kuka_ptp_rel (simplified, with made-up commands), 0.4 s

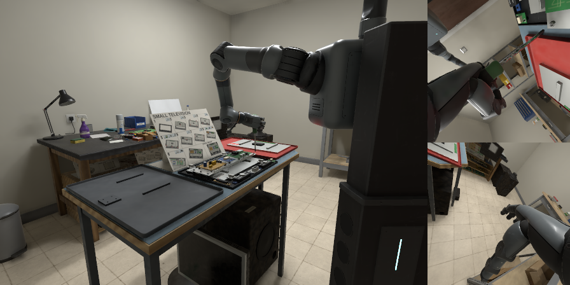R joints 83 120 -106 114 108 -29 -12, 469 -514 183, 0 0 -100, 98 21 0, 96, tips 17 -26 116, 31 121 114, 6 122 115, -20 122 111. L joints 94 69 -130 79 -144 -66 139, 592 204 186, 74 -65 -14, 67 73 15, 0, tips 23 -36 94, 25 -44 67, 6 -41 67, -13 -36 60. Torso joints 730. Base. Camera -683 453 370, 98 2 -22, 1 -100 -1

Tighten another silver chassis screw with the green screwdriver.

L: PTP_REL {A1 0.35, A2 7.14, A3 0.55, A4 9.61, A5 9.42, A6 14.75, A7 -6.24}
L: SET_middle({middle_x 0.0, middle_y 0.5, middle_z -3.4})
L: SET_ring({ring_x 0.1, ring_y -2.4, ring_z -0.8})
